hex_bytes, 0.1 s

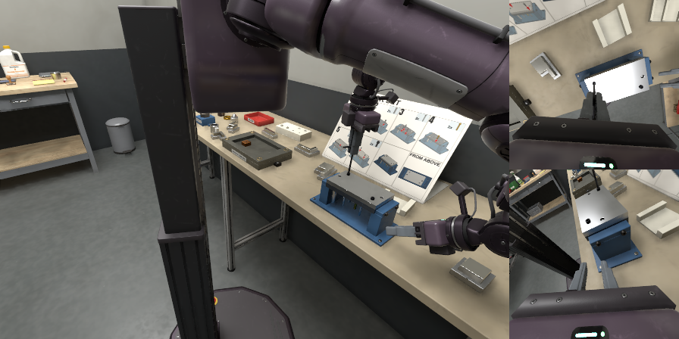R 345 443 484, -50 57 65, 86 28 42, 26. L 285 324 691, 0 100 0, 18 0 -98, 5. Base. Camera 510, 0 49 87, 100 -1 0

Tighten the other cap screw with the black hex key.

800800800800800800C47800800800800800800F60800800800
